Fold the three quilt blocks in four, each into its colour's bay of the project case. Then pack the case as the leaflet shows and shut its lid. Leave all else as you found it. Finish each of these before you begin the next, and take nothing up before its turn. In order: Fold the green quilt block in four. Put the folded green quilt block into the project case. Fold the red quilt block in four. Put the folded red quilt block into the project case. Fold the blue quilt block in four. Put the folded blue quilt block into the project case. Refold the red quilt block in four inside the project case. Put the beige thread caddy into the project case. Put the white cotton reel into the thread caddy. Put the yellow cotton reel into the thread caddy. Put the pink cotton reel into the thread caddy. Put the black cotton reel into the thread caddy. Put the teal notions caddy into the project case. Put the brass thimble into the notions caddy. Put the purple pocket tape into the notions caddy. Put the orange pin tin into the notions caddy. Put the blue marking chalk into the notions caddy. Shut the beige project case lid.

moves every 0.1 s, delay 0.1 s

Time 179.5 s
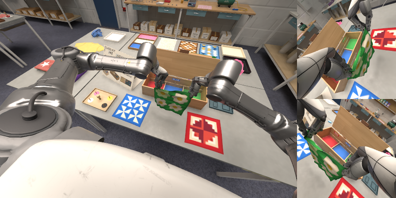C554 R563612340490598484509517598000t517543635i527553635m507551636r488551631e631589269 L517613356486598489419482444000t517458635i525445636m506445636r489449632e414564348 E520554

Rt502519493 Lt503478492
Rt502519493 Lt503478492
Rt502519493 Lt503478492
Rt502519493 Lt503478492
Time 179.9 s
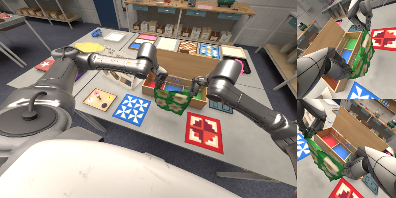C554 R563612340490598484509517598000t517543635i527553635m507551636r488551631e631589269 L517613356486598489419482444000t517458635i525445636m506445636r489449632e414564348 E520554

Rt502519493 Lt503478492
Rt502519493 Lt503478492
Rt502519493 Lt503478492
Rt502519493 Lt503478492
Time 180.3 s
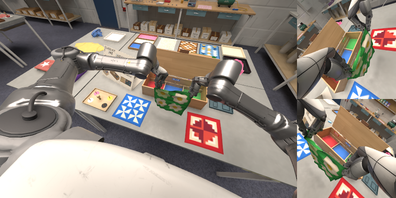C554 R563612340490598484509517598000t517543635i527553635m507551636r488551631e631589269 L517613356486598489419482444000t517458635i525445636m506445636r489449632e414564348 E520554

Rt502519493 Lt503478492
Rt502519493 Lt503478492
Rt502519493 Lt503478492
Rt502519493 Lt503478492
Rt502519493 Lt503478492
Rt502519493 Lt503478492
Rt502519493 Lt503478492
Rt502519493 Lt503478492
Rt502519493 Lt503478492
Rt502519493 Lt503478492
Rt502519493 Lt503478492
Rt502519493 Lt503478492
Rt502519493 Lt503478492
Rt502519493 Lt503478492
Rt502519493 Lt503478492
Rt502519493 Lt503478492
Rt502519493 Lt503478492
Rt502519493 Lt503478492
Rt502519493 Lt503478492
R502500502t502519493 L500499503501500500500t503478492
R506502510501500499500t502519493 L503501512501500499500t503478492
R510504518502500499500t502519493 L507504520501500498500t503478492e503502501
R512506523503500498500t502519493 L509507525501500496500t503478492e505503501
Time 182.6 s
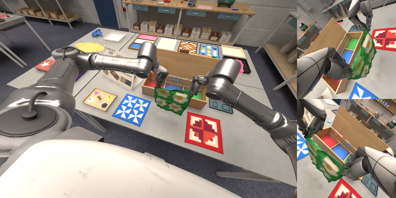C554 R565613343491598484509517598000t517543635i527553635m507551636r488551631e631589270 L518613360487599490419484443000t517458635i525445636m506445636r489449632e414565349 E520554

R512509524504500497500t502519493 L508509525501500496500t503478492
R510511519504499497500t502519493 L506511521501500496500t503478492
R507512513504499497500t502519493 L504512515502500495500t503478492
R504513506505500497500t502519493 L501513508502500495500t503478492
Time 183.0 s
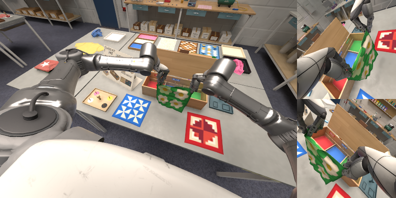C554 R569617352495599488509512599000t517543635i527553635m507551636r488551631e629589271 L522618369493599491418489443000t517458635i526445636m506445636r489449632e416567348 E520554

R502516500505500497500t502519493 L499515501503500496500t503478492
R499520493506500498500t502519493 L497519494505500497500t503478492
R497523487506500498500t502519493 L495522489506500498500t503478492
R496522484506500498500t502519493 L494522485505500498500t503478492
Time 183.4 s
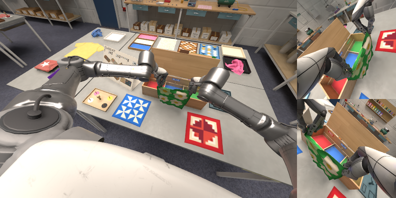C554 R569625352499600495509505599000t517543635i527553635m507551636r488551631e629593268 L522625370499600496418496443000t517458635i526444636m506445636r489449632e414574345 E520554

R496521483505500499500t502519493 L493521484505500498500t503478492
R495520483504500499500t502519493e500514483 L493521484504500499500t503478492
R495520483503500499500t502519493 L493520484503500499500t503478492
R495519482503500499500t502519493 L493519483503501499500t503478492
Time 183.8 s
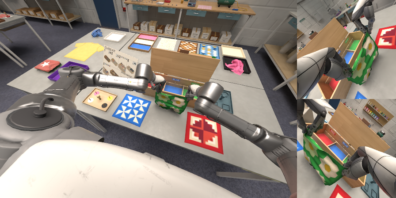C554 R567634347501600502510498600000t517543635i527553635m507551636r488551631e628601261 L520634364501600502418502442000t517458635i526444636m506445636r489449632e410583341 E520554

R494518481503500499500t502519493 L493518482503501500500t503478492
R494518480503500499500t502519493 L492517482503500500500t503478492
R494518479503500499500t502519493 L492517481503500499500t503478492
R494517479503500499500t502519493 L492517480503500499500t503478492
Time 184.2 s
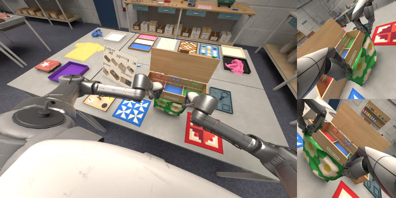C554 R564642339502600506510494599000t517543635i527553635m507551636r488551631e627607254 L517642357503600506418505443000t517458635i526444636m506445636r489449632e407591335 E520554

R494517479503500499500t502519493 L492517480503500500500t503478492
R494517479503500499500t502519493 L492517480503500500500t503478492e493515485
R494517480503500499500t502519493 L492517480503500499500t503478492e492514484
R494517480503499499500t502519493 L492517481503500499500t503478492
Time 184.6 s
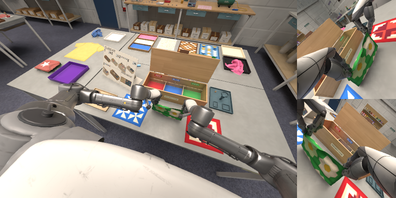C554 R562649332504599510510490599000t517543635i527553635m507551636r488551631e625613245 L514649349504599510418509443000t517458635i526444636m506445636r489449632e403598328 E520554

R494518480503499499500t502519493e498509481 L492517481503500500500t503478492
R494518480503500499500t502519493e497509482 L492517481503500500500t503478492
R494518480t502519493 L492518482503500499500t503478492
R494518480502500499500t502519493 L492518482503501499500t503478492
